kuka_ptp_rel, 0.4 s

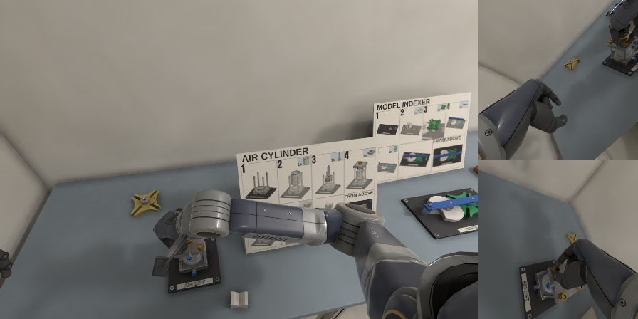R joints 26 53 -83 107 36 -75 34, 424 35 129, -1 0 -100, 75 66 -1, 0, tips 12 37 123, 16 58 124, 6 43 69, -10 40 61, -21 39 55. L joints 98 85 -83 118 89 -61 -1, 397 334 232, 1 0 -100, -94 34 -1, 12, tips 15 -28 124, 15 -66 125, 7 -44 74, -10 -40 66, -21 -39 60. Torso joints 654. Base. Head -18 42. Camera 112 -24 672, 71 -23 -67, -31 -95 0

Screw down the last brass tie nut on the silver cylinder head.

R: PTP_REL {A1 -18.58, A2 -2.09, A3 5.71, A4 -4.90, A5 -19.09, A6 -28.20, A7 41.73}
R: SET_thumb({thumb_x 0.0, thumb_y -5.4, thumb_z 3.4})
R: SET_index({index_x -1.3, index_y 4.8, index_z 3.3})
R: SET_middle({middle_x 0.1, middle_y 0.2, middle_z -4.4})
R: SET_ring({ring_x 0.2, ring_y 0.3, ring_z -2.4})
R: SET_little({little_x -0.7, little_y 1.1, little_z -2.2})
L: PTP_REL {A1 -0.06, A2 -0.01, A3 -0.03, A4 -0.09, A5 -0.01, A6 0.01, A7 -0.03}
L: GRIP(11.1)
